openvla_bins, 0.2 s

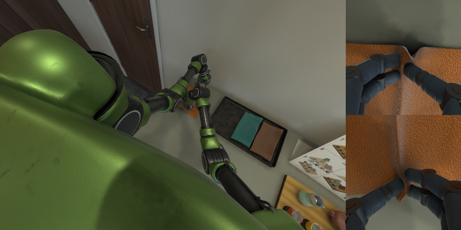R 98 -60 865, 1 42 91, 81 53 -26, 0, tips 0 -7 143, 12 10 145, -12 9 145. L 218 -209 933, -1 41 91, 81 54 -23, 1, tips 0 8 143, 12 -11 145, -12 -10 144. Base. Head 37 65. Camera 807, 0 -42 -91

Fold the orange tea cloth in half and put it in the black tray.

130 124 117 131 125 131 0 128 128 128 128 128 128 128 128 128 131 124 118 126 132 126 0 128 128 128 128 130 128 128 129 128 128 128 128 128 128
